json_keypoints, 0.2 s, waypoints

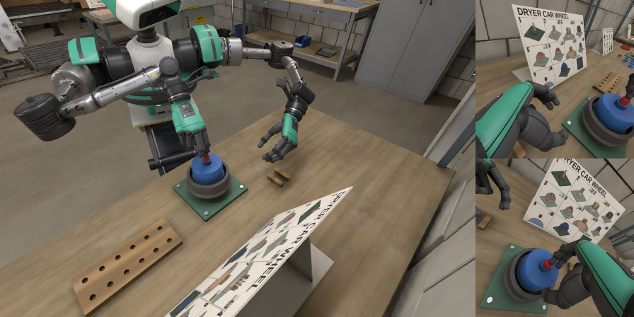R 452 41 1028, 1 0 -100, 100 10 1, 44, tips 15 17 124, 24 76 125, 7 77 125, -10 40 66, -21 39 59. L 509 231 992, -12 -73 -67, -99 17 0, 46, tips 15 -17 124, 24 -77 125, 6 -77 125, -10 -40 66, -22 -39 60. Base. Camera 986 -66 1471, -67 29 -68, 40 92 0
{"right": {"points": [451.9, 40.7, 1147.9, 420.5, 37.5, 1027.8, 484.5, 43.9, 1028.1], "thumb": [14.9, 17.2, 124.5], "index": [23.8, 76.5, 125.5], "middle": [6.6, 76.6, 125.5], "ring": [-9.9, 40.2, 66.0], "little": [-21.3, 38.7, 59.4]}, "left": {"points": [524.1, 318.4, 1073.2, 477.0, 236.4, 992.4, 541.6, 225.5, 992.3], "thumb": [14.8, -16.5, 124.0], "index": [23.9, -77.0, 125.0], "middle": [6.0, -77.2, 125.4], "ring": [-9.7, -40.5, 66.1], "little": [-21.6, -38.7, 59.8]}, "base": [0.0, 0.0, 0.000]}

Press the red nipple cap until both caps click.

{"right": {"points": [452.8, 40.7, 1157.5, 421.0, 37.1, 1037.5, 484.6, 43.4, 1037.5], "thumb": [15.0, 17.7, 124.4], "index": [23.8, 76.7, 125.7], "middle": [6.1, 76.5, 125.4], "ring": [-10.0, 40.2, 66.1], "little": [-20.9, 38.8, 58.9]}, "left": {"points": [524.0, 318.5, 1073.8, 476.9, 236.5, 992.9, 541.7, 225.6, 992.9], "thumb": [14.9, -16.6, 123.8], "ring": [-9.8, -40.5, 66.2], "little": [-21.5, -38.6, 59.8]}, "base": [0.0, -0.1, 0.000]}
